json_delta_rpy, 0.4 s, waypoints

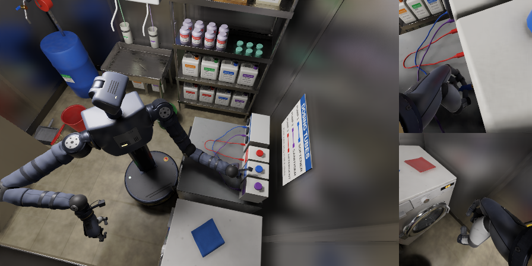R 437 -288 185, 9 23 -97, 93 -36 0, 17, tips 17 24 106, 17 69 107, 6 44 74, -10 40 66, -22 39 59. L 520 520 38, 40 13 -90, 80 -54 28, 1, tips 16 -34 106, 19 -57 108, 6 -45 62, -10 -43 56, -22 -42 51. Base. Camera 712 51 1303, -41 28 -87, 51 86 4

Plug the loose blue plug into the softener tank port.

{"right": {"position": {"x": 0.4, "y": 0.4, "z": -0.1}, "thumb": {"thumb_x": -0.1, "thumb_y": 0.0, "thumb_z": -0.1}, "index": {"index_x": -0.4, "index_y": 0.4, "index_z": -0.2}, "middle": {"middle_x": 0.0, "middle_y": -0.5, "middle_z": -0.7}, "ring": {"ring_x": -0.1, "ring_y": -0.1, "ring_z": -0.6}, "little": {"little_x": 0.6, "little_y": 0.0, "little_z": -0.3}}, "left": {"position": {"x": 7.2, "y": 8.2, "z": -0.1}, "rotation": {"roll": 0.9, "pitch": -0.5, "yaw": 0.5}, "grip": 0.00, "thumb": {"thumb_x": 5.2, "thumb_y": -24.0, "thumb_z": -15.0}, "index": {"index_x": 5.0, "index_y": 24.0, "index_z": -18.0}, "middle": {"middle_x": 0.0, "middle_y": 0.7, "middle_z": 0.2}, "ring": {"ring_x": -0.1, "ring_y": -0.1, "ring_z": -0.1}, "little": {"little_x": 0.3, "little_y": 0.1, "little_z": 0.2}}}
